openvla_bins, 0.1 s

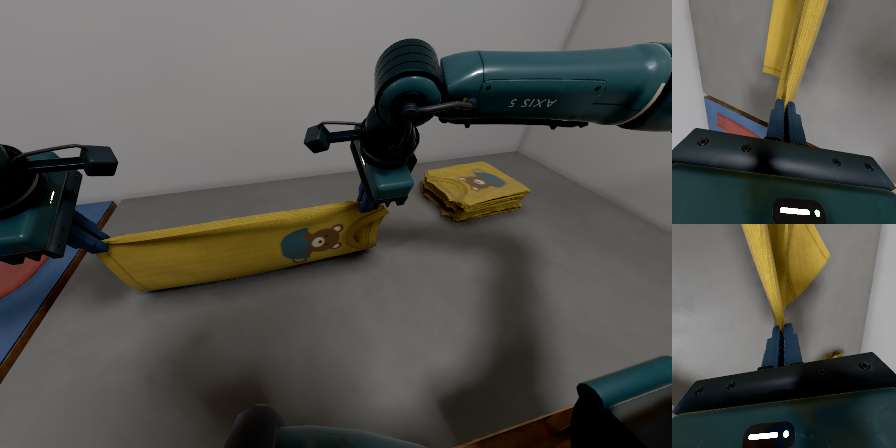R 48 -35 442, -10 47 88, -23 -87 44, 4. L -331 25 370, -9 46 88, 22 87 -43, 3. Base. Head -14 39. Camera 1194, 0 -78 -63

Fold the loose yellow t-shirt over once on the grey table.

130 138 127 123 129 127 1 130 138 127 123 128 126 0 128 128 128 128 128
